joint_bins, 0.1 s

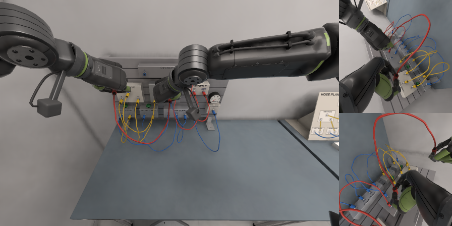R joints 128 24 -106 109 85 -53 -15, 490 -2 1192, 69 -25 -68, 6 95 -30, 3, tips 18 34 106, 19 58 108, 6 45 64, -10 43 57, -22 41 51. L joints 132 57 -97 122 91 -67 -23, 453 187 1253, 63 34 -69, -28 94 21, 3, tips 17 -33 106, 18 -58 108, 7 -45 64, -10 -43 57, -21 -41 52. Torso joints 468. Base. Head 0 40. Camera 108 2 1446, 76 0 -65, 0 -100 0

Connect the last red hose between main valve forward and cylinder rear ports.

125 124 124 121 127 135 123 0 128 128 128 128 128 128 128 128 128 128 128 128 128 128 128 126 130 128 125 130 130 120 0 128 128 128 128 128 128 128 128 128 128 128 128 128 128 128 128 128 128 128 128 128
